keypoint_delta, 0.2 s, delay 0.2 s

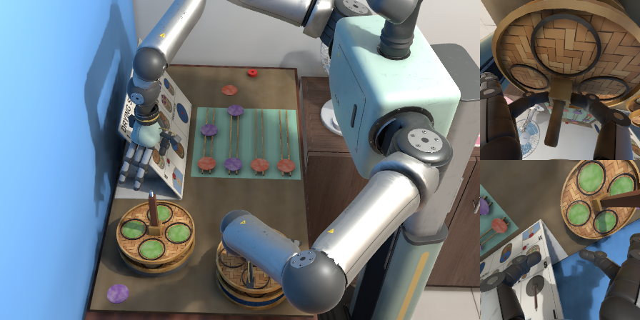R -195 1124 1113, 3 100 -2, -49 -1 -87, 57, tips 0 -38 135, 23 102 129, 0 37 137, -23 102 129. L 73 1225 905, 21 85 48, -98 16 14, 27, tips 0 24 129, 23 -98 133, 0 -21 131, -23 -101 131. Camera 1332, 2 71 71, 100 -2 0

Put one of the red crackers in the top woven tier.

R534511596478499514524500497t500501500i500500500m500500500r500500500 L499492499517498497485503502t500498499i500505503m500507498r500508507
